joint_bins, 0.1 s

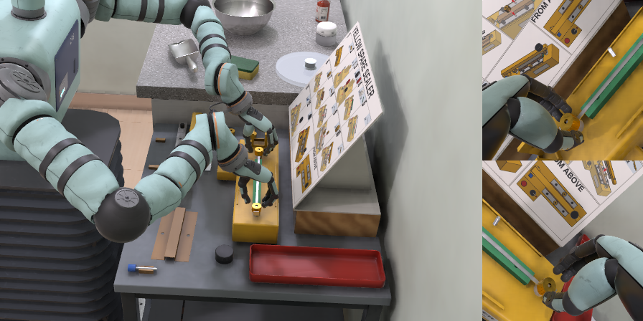R joints 61 52 -60 112 66 -96 103, 520 -151 901, 0 0 -100, 100 -4 0, 24, tips 12 21 104, 18 57 105, 3 58 105. L joints 74 43 -76 105 63 -84 102, 523 59 883, 0 -1 -100, -99 15 0, 24, tips 13 -21 105, 18 -58 105, 3 -58 106. Torso joints 249. Base. Camera 491 -1170 1769, -1 80 -60, 100 4 4

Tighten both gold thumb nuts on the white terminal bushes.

128 128 128 128 128 128 128 74 128 128 128 128 128 128 128 128 128 129 124 128 126 132 116 144 76 128 128 128 128 128 128 128 128 128 128 128 128 128
